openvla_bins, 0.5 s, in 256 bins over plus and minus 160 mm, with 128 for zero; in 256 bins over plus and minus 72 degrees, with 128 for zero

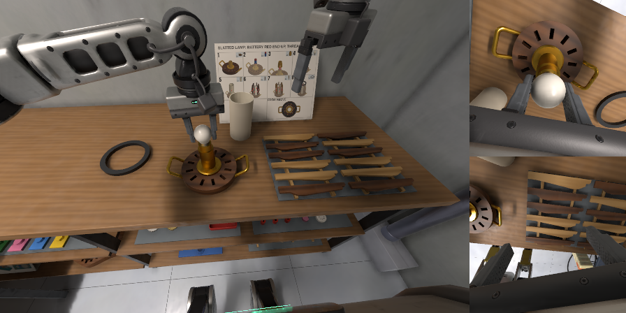R 191 -173 364, 0 67 74, 91 -30 27, 110. L -81 -54 407, 0 66 75, -98 15 -14, 43. Base. Head -5 48. Camera 426, 0 -67 -74

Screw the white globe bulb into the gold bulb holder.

128 128 128 128 128 128 255 128 128 128 127 181 186 92 128 128 128 128 128
